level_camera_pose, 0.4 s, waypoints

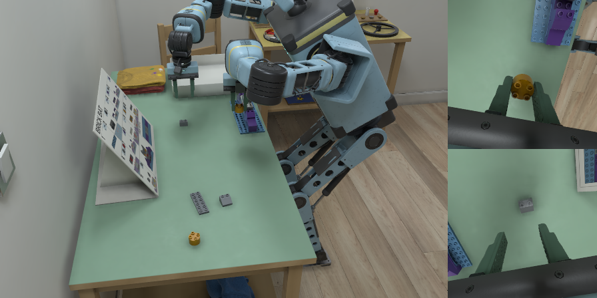R -159 767 1466, 0 100 0, -99 0 -14, 49. L 44 746 1322, -1 100 -1, 100 1 2, 30. Base. Camera 893, -1 57 82, 100 1 0
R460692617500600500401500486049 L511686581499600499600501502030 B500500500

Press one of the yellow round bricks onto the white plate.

L518677612499600500600501508000
